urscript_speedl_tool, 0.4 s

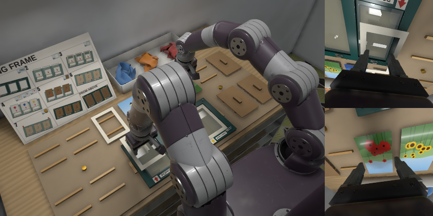R 75 781 795, -1 98 19, -81 11 -58, 86. L -87 785 461, -7 98 16, -82 4 -58, 55. Base. Camera 849, -1 78 63, 100 2 0

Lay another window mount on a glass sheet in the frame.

speedl(in_tool([0.001, 0.000, -0.001, 0.00, 0.00, 0.00]), a=5) # right
rq_move(23) # right
speedl(in_tool([0.058, -0.047, 0.018, 0.00, -0.01, 0.00]), a=5) # left
rq_move(88) # left
set_base([0.000, 0.000, 0.000])
